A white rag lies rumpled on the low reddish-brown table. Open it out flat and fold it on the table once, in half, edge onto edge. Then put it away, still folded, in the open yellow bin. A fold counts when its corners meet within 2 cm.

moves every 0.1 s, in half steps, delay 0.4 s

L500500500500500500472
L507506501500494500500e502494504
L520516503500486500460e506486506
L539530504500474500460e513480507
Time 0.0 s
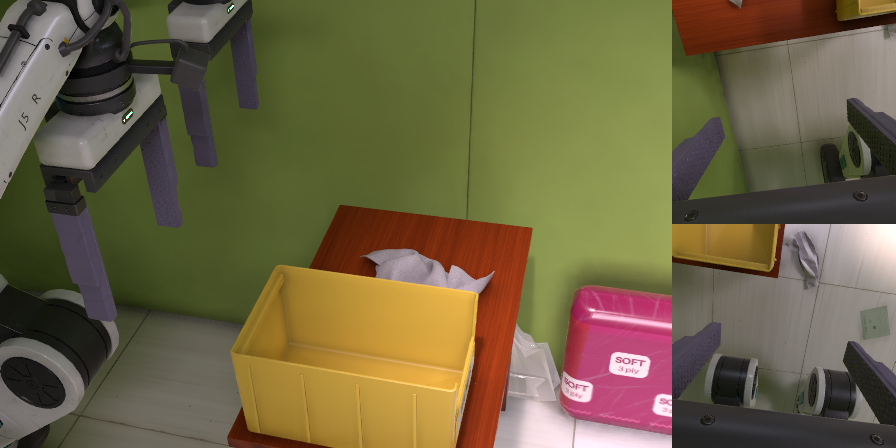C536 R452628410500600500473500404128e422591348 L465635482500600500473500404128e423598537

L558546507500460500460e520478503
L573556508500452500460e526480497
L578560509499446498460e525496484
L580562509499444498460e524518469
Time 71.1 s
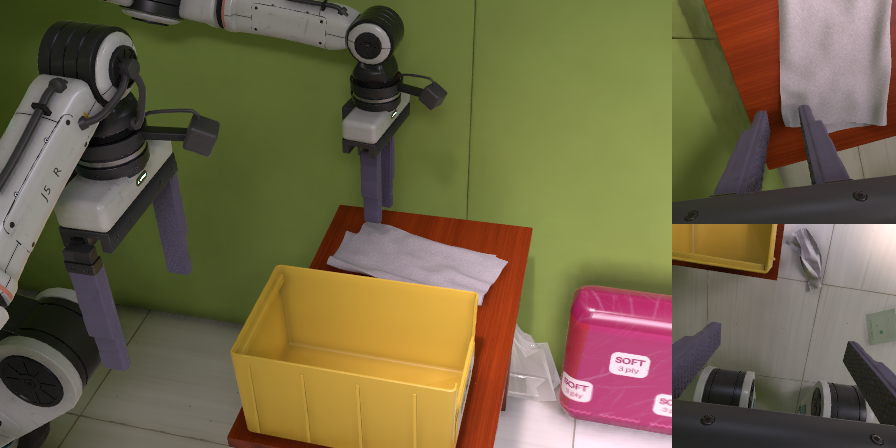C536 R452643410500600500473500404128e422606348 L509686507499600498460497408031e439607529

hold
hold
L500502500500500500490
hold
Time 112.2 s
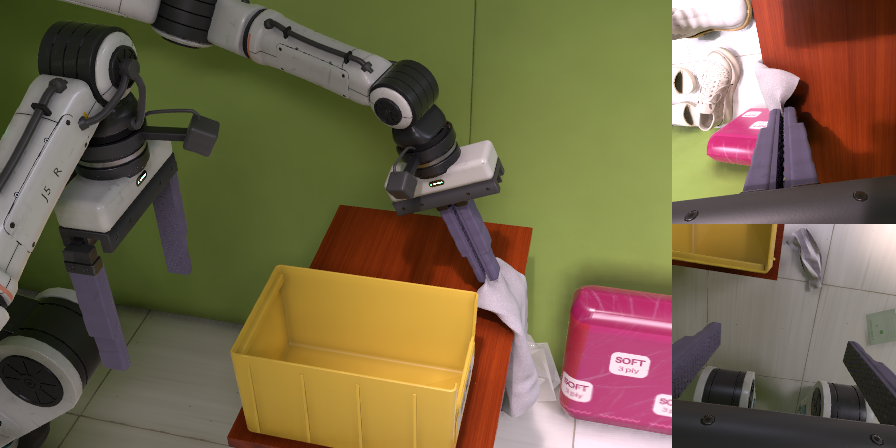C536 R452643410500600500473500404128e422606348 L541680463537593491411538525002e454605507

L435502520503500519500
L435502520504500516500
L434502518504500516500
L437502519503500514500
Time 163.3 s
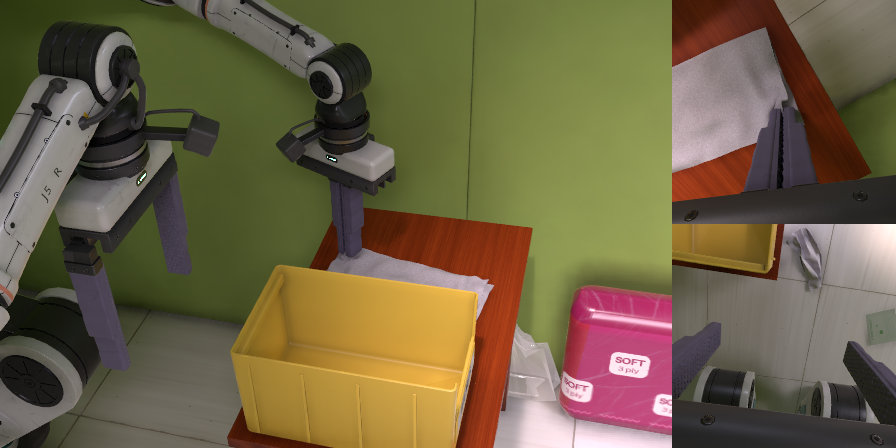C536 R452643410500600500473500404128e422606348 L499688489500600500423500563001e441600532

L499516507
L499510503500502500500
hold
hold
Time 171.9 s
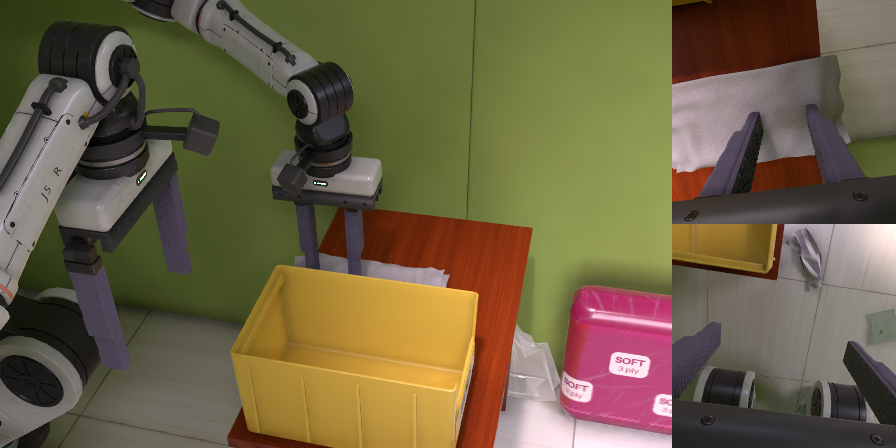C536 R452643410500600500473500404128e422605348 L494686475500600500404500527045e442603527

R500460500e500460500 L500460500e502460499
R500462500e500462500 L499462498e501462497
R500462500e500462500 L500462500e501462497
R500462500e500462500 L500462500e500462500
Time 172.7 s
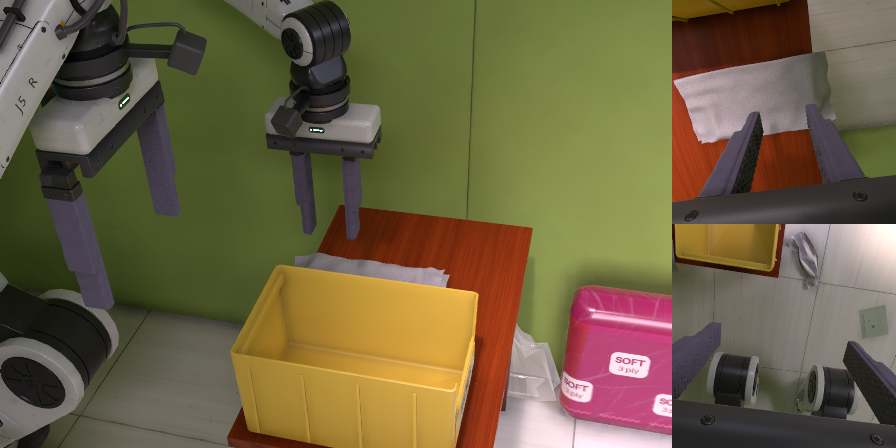C536 R452624410500600500473500404128e423587348 L494668474500600500404500527045e442585528

R500466500e499462498 L500466500e501462497
R500474500e496466497 L500474500e500466496
R500488500e496480497 L500486500e500480496
Re499494498 L500496500
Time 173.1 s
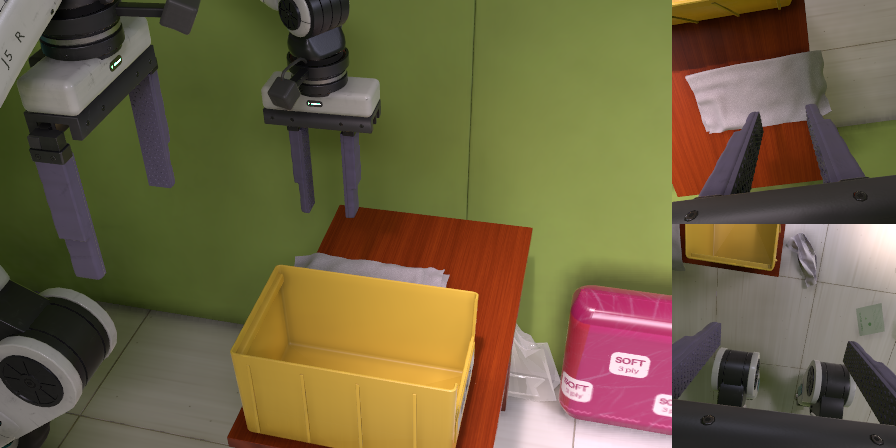C536 R452615410500600500473500404128e423579348 L494659474500600500404500527045e442577528

hold
hold
hold
R500498500 L498514501500500496504
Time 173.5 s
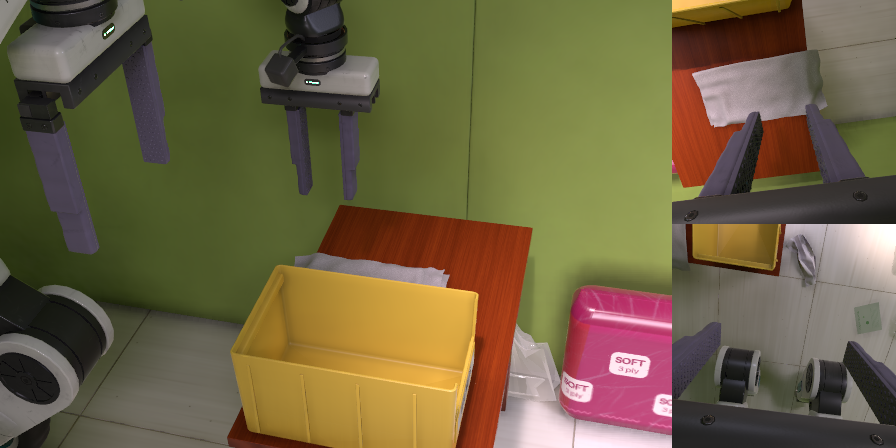C536 R452610410500600500473500404128e422572348 L494653474500600500404500527045e442570527

L495534503498500492507
L489558506497500486500
L487574505496500480500
L481574506494500472500
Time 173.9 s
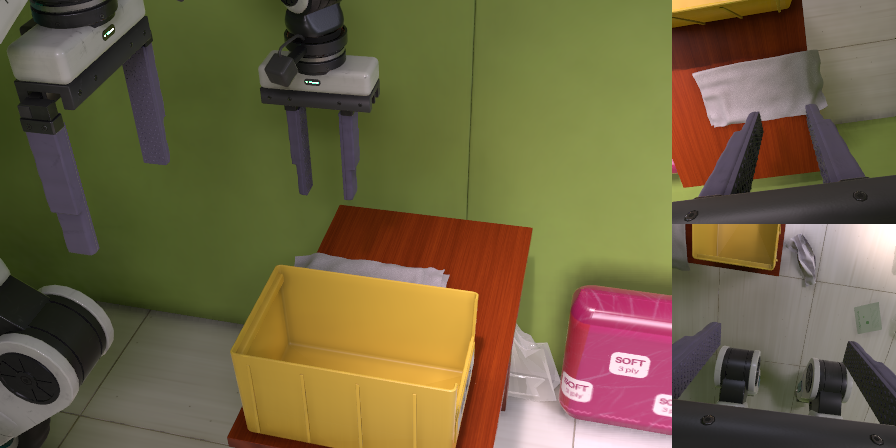C536 R452610410500600500473500404128e422572347 L494653474500600500404500527045e442570527

L478562510490500465505
L472544511488500457500
L466526509486500453500
L465516508487502455500
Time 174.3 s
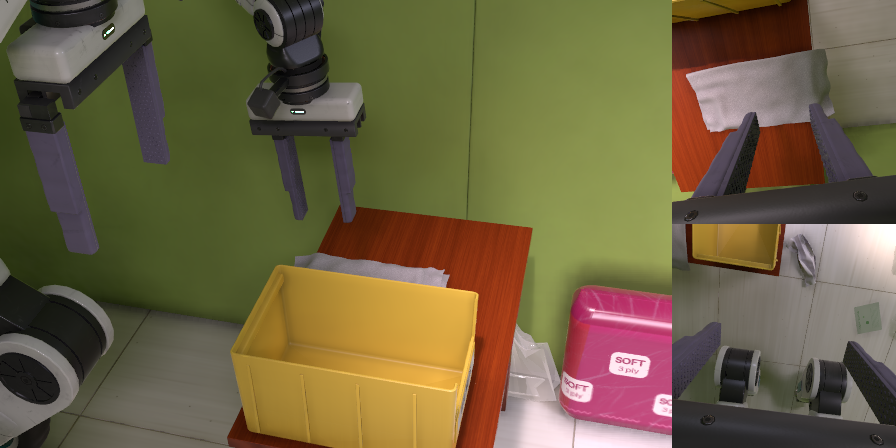C536 R452610410500600500473500404128e422572347 L492665475511599498404511527052e437574530

L468514508489502458500
L471514505487500459504e418532513
L473512506488500461500e408542503
L474514510491500464500e408542494
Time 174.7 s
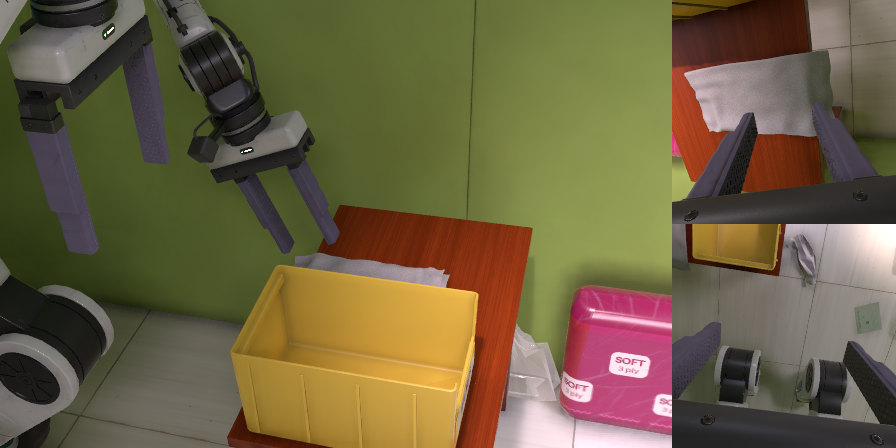C536 R452610410500600500473500404128e422572347 L486676478540591489413542524057e424576539

L474516512492500465500
L476516511492500465500e428538478
L477516508491500466500e453534473
L480516504491500466500e476534470
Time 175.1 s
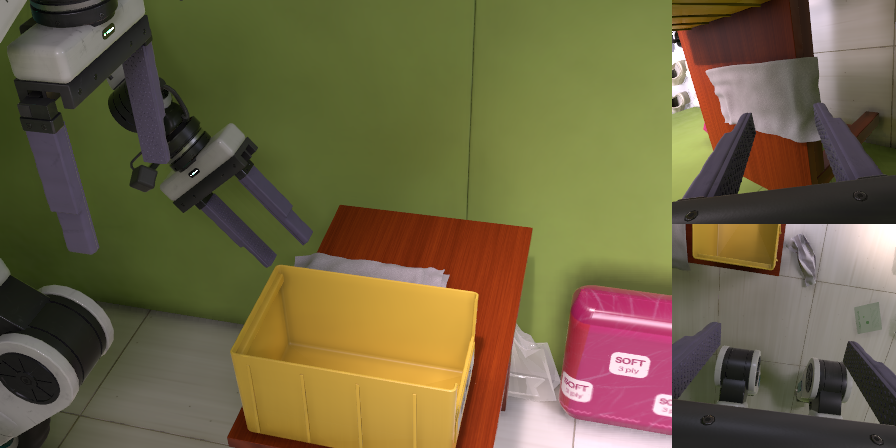C536 R452610410500600500473500404128e422572347 L479679479565573481429568520061e406582543

L484516504490500462500e489542456
L488518502489500458500
L489514497488502466500
L494510497492502477500
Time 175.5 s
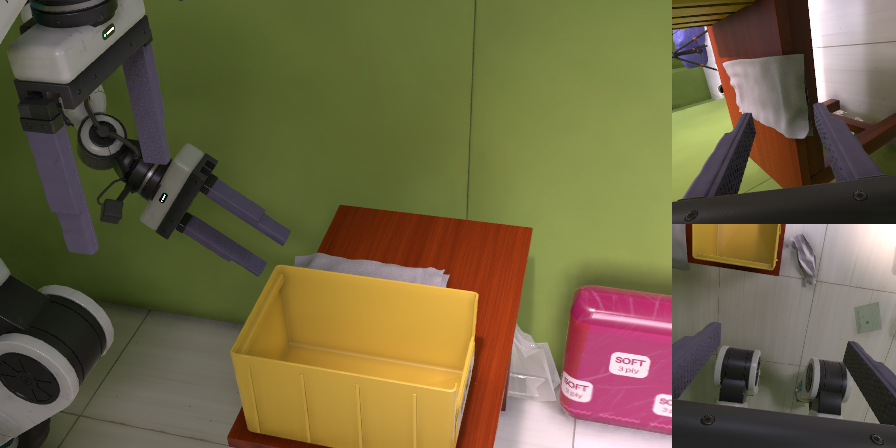C536 R452610410500600500473500404128e422572347 L473683482582553477449585515061e391590538

L498506501498500488500
L500502500
hold
hold
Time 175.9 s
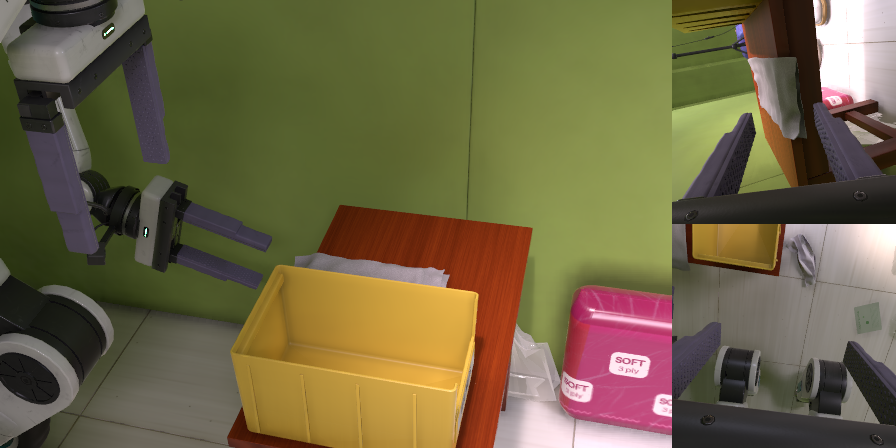C536 R452610410500600500473500404128e422572347 L470687482593526474475596507061e390600526

L512512498500500500484
L526524493500500500480
L534524491
L535518490
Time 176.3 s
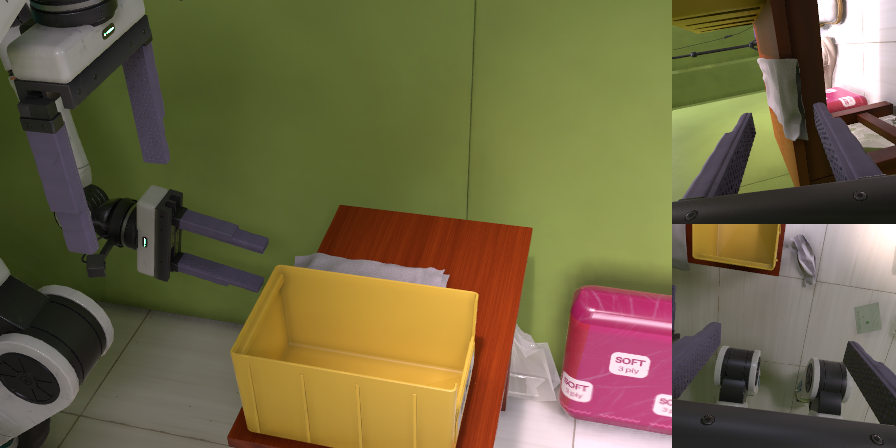C536 R452610410500600500473500404128e422572347 L470687482594521473480598506061e391603522

L540510490
L540502490
L527494492
L513488495
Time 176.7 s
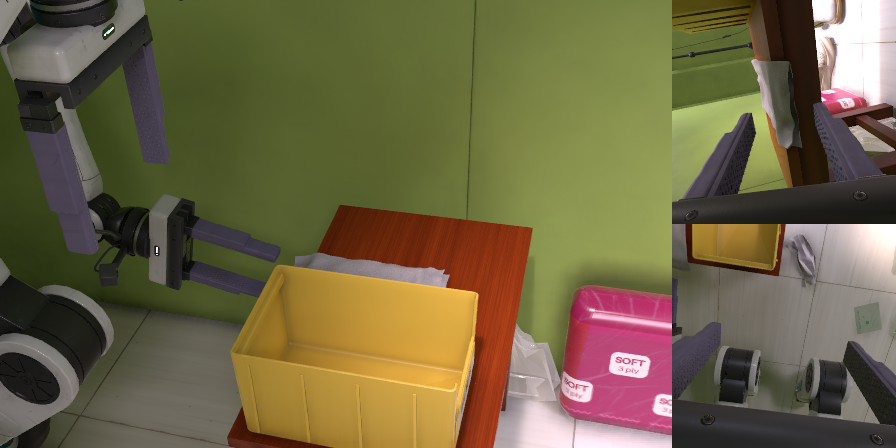C536 R452610410500600500473500404128e422572347 L474691480594520473481598506061e394606516

L501484502
L493480504
L489480501
L492482502
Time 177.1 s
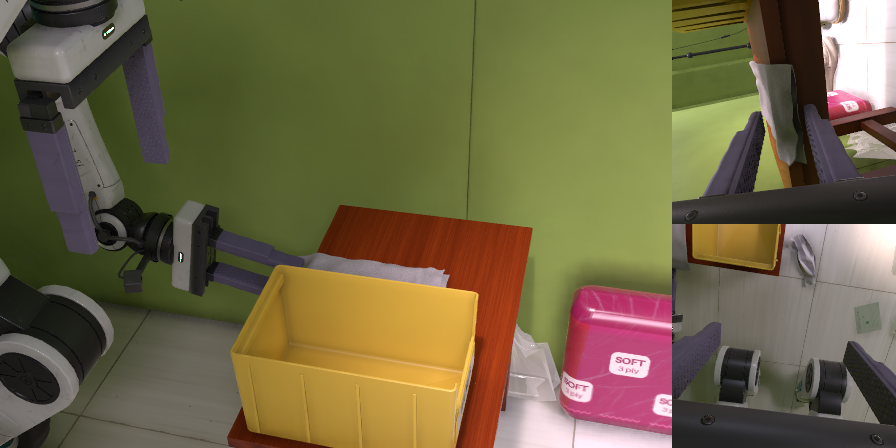C536 R452610410500600500473500404128e422572347 L482692478594521473480598506041e399607513

L500486500
L504490500
L508494498
L510498497
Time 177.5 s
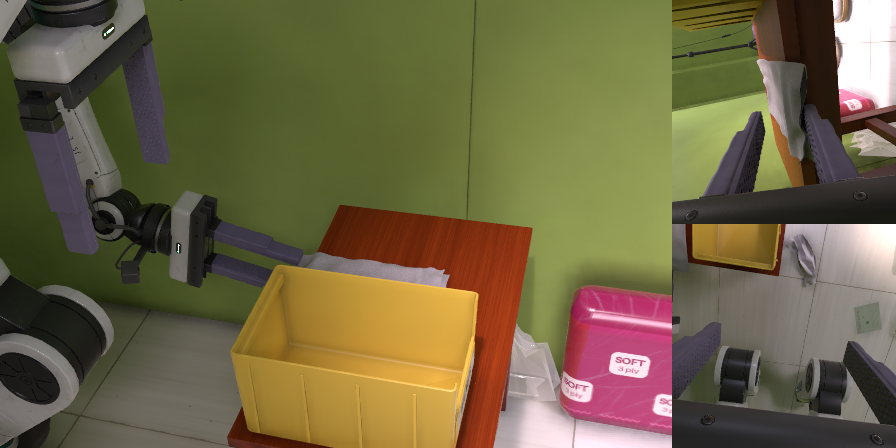C536 R452610410500600500473500404128e422572347 L481688478594521473480598506041e397605518

hold
hold
hold
L500500500500500500487
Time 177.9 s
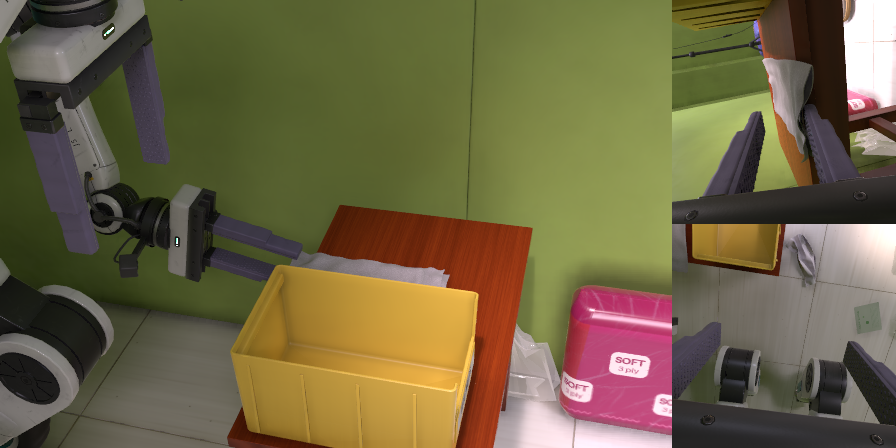C536 R452610410500600500473500404128e422572347 L482685478594521473480598506041e396603521

hold
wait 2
L500498500500500500486
hold
hold
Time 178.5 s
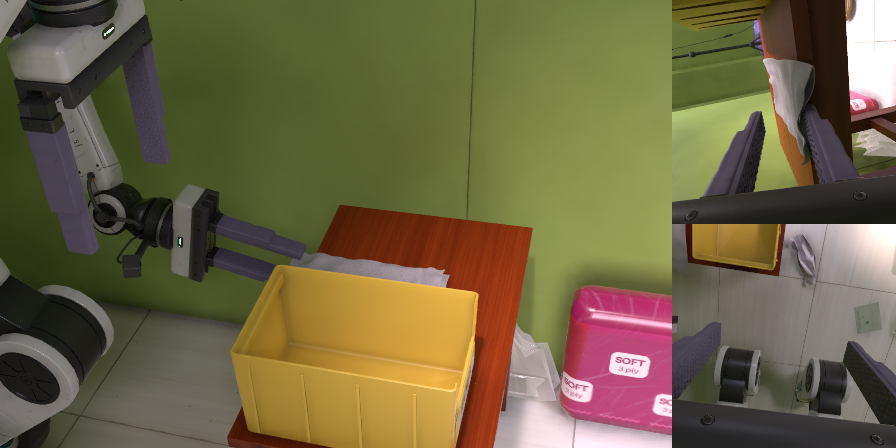C536 R452610410500600500473500404128e422572347 L483685478594521473480598506031e397604520

hold
L500502500500500500485
hold
hold
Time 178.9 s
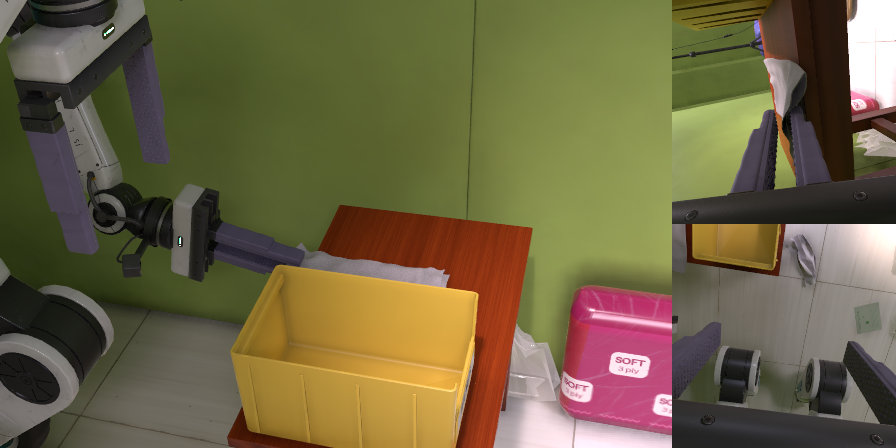C536 R452610410500600500473500404128e422572347 L483685478594521473480598506014e397603521

hold
hold
hold
hold
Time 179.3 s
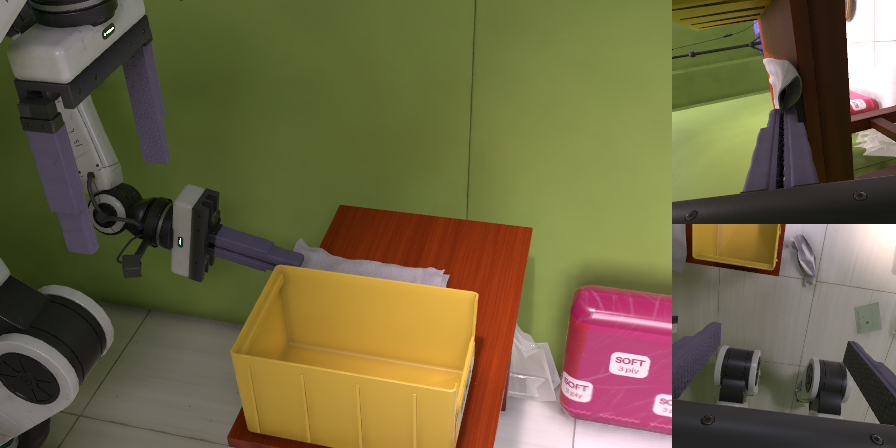C536 R452610410500600500473500404128e422572347 L483685478594521473480598506002e397604520

L500498500
L504492500499500503500
L509484500502500508500
L516472496505500513500
L523462492504500516500
L526456490505500518500
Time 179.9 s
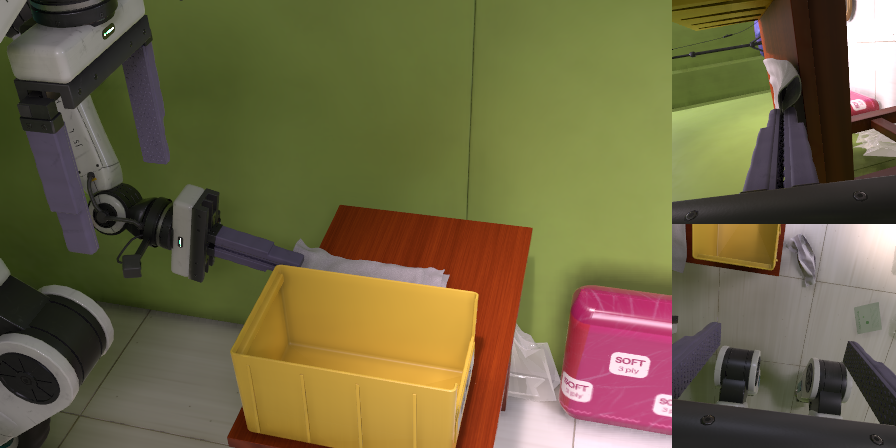C536 R452610410500600500473500404128e422572347 L483685478594521473480598506002e397603520

L528452489506500519500
L533450489506500519500
L536450487504502520500
L539448483504502520500
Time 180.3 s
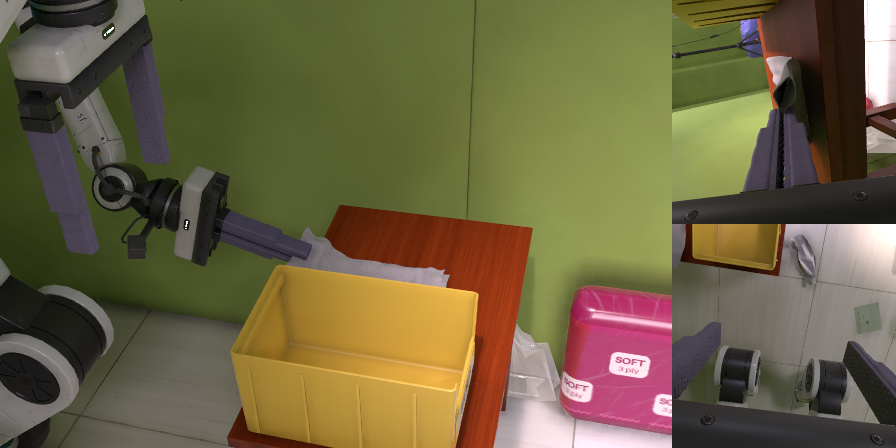C536 R452610410500600500473500404128e422572347 L486679477592530474471595508002e396598528

L540450482507500521500
L541452484508500523500
L541452484506500524500
L541454484506500524500
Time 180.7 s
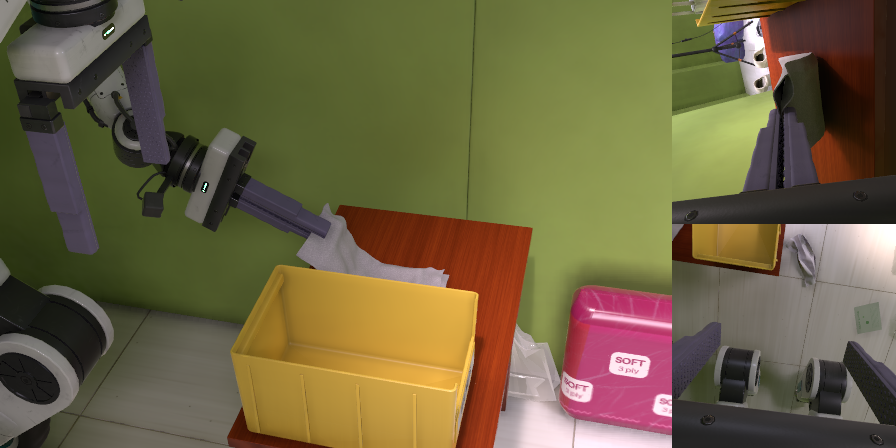C536 R452610410500600500473500404128e422572347 L492670475587543476459590512002e397592536

L541454484506500524500
L542454481506500524500
L546456479505500522500
L547460478505500522500
